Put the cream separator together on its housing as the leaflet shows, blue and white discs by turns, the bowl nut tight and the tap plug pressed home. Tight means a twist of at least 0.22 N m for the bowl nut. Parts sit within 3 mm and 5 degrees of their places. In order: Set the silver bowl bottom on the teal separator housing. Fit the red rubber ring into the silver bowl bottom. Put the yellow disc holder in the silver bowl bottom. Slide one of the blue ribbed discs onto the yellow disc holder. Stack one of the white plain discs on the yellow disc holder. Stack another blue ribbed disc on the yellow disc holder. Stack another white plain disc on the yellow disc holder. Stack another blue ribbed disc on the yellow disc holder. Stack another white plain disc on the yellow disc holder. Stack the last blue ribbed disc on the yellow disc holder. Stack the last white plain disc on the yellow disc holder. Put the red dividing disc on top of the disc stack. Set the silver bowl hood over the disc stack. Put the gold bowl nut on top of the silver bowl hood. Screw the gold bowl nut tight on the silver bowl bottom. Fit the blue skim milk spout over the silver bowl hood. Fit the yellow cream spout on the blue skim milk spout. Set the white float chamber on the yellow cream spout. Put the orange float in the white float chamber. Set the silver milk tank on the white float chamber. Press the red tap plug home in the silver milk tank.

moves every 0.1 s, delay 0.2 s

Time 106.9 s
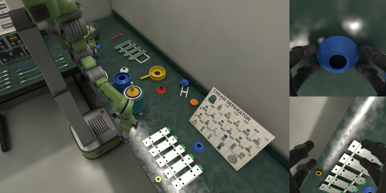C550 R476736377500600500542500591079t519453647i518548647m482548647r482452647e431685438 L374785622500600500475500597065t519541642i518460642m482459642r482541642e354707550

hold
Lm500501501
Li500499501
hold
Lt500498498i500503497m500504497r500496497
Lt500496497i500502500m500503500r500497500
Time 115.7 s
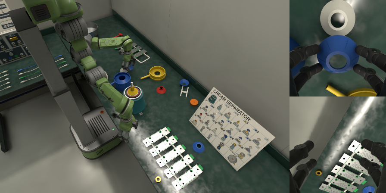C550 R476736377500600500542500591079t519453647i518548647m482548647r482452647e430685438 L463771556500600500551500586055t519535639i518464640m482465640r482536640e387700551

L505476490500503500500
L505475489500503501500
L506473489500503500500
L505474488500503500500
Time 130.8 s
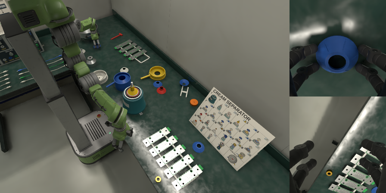C550 R469736365500600500542500591079t519453647i518548647m482548647r482452647e424685426 L374785657500600500467500594065t519541642i518459641m482459641r482540642e359690589

Lm500501501r500500501
Lt500498498i500503497m500504497r500497497
Lt500496497i500503500m500503500r500498500
L499504499t500495499i500507499m500507499r500493499
Lt500493499i500510499m500509499r500491499
Lt500496500i500509499m500508499r500492499
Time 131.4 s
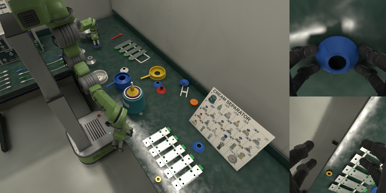C550 R469736365500600500542500591079t519453647i518548647m482548647r482452647e424685426 L374785657500600500467499594062t518539640i518461640m482462640r482538640e359690589

Lt500498500i500506499m500504499r500495499
hold
hold
L499499499
L500495498
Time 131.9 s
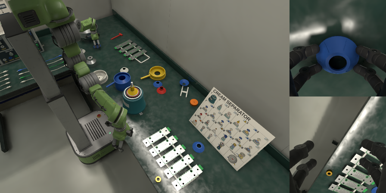C550 R469736365500600500542500591079t519453647i518548647m482548647r482452647e424685426 L374785657500600501467499594057t518536640i518463640m482465640r482536640e359690589

L500492498
L500491495t500496499i500507499m500505500r500493499
L499492488
L500492480499501500500
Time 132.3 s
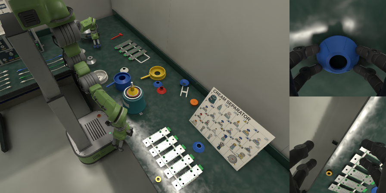C550 R469736365500600500542500591079t519453647i518548647m482548647r482452647e424685426 L374783657500600500467499594056t518536640i518463640m482465639r482536640e359691587

L500493475
L501493473500501500500
L501493471500501500500
L501493471
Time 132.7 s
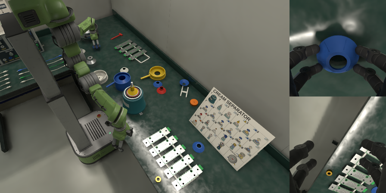C550 R469736365500600500542500591079t519453647i518548647m482548647r482452647e424685426 L374780648500600500468500595056t518535640i518463640m482465640r482536640e357697578

L500493472499501500500
L500494472499502500500
L500493472
L500493472499501500500
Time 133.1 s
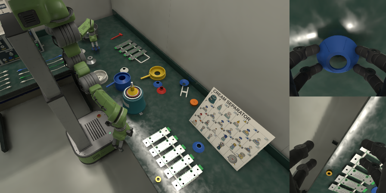C550 R469736365500600500542500591079t519453647i518548647m482548647r482452647e424685426 L375777637499600500470500595056t518535640i518463640m482465640r482536640e355702565

L499491473499501500500
L499490474
L499490474500502500500
L499490474
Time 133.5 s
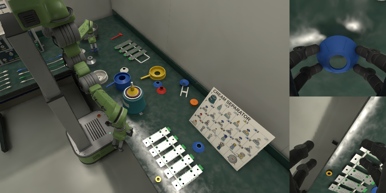C550 R469736365500600500542500591079t519453647i518548647m482548647r482452647e424685426 L375774625499600500471500596056t518535640i518463640m482466640r482536640e353704554

L498489474
L498488474499501500500
L499487474
L498487476499501500500
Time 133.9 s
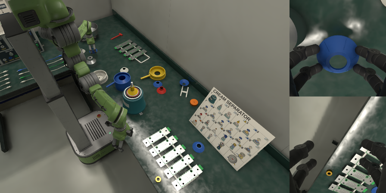C550 R469736365500600500542500591079t519453647i518548647m482548647r482452647e424685426 L375769614499600501473499596056t518535640i518463640m482466640r482536640e350705543

L498488476499501499500
L498490476499502500500
L498493477499501500500
L498495479
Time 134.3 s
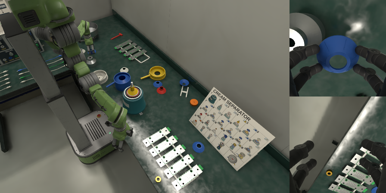C550 R469736365500600500542500591079t519453647i518548647m482548647r482452647e424685426 L375764604500600500475500597056t518535640i518463640m482466640r482536640e346704534

L499497480
L499499480
L499500480
L498500480
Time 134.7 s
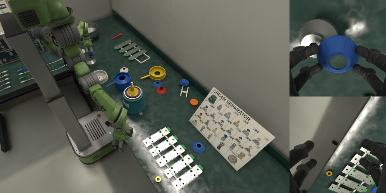C550 R469736365500600500542500591079t519453647i518548647m482548647r482452647e424685426 L375762595500600500475500597056t518535640i518463640m482466640r482536640e343703526

L498500481
L498501482
L499503488
L499506494
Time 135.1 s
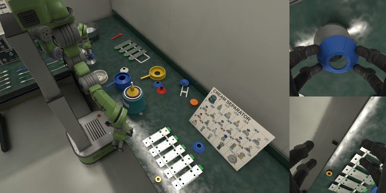C550 R469736365500600500542500591079t519453647i518548647m482548647r482452647e424685426 L374762587500600500475500597056t518535640i518463640m482466640r482536640e339702520

L499508498
L499508500
L500508501
L499507501
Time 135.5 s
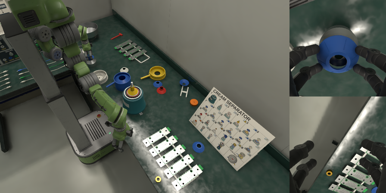C550 R469736365500600500542500591079t519453647i518548647m482548647r482452647e424685426 L374764584500600500475500597056t518535640i518463640m482466640r482536640e337702517

L499505500
L499502500
hold
hold
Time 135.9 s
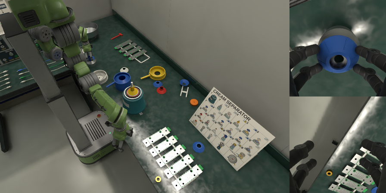C550 R469736365500600500542500591079t519453647i518548647m482548647r482452647e424685426 L374767584500600499475501597056t518535640i518463640m482466640r482536640e337702517

hold
hold
L499500502
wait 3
L500502501
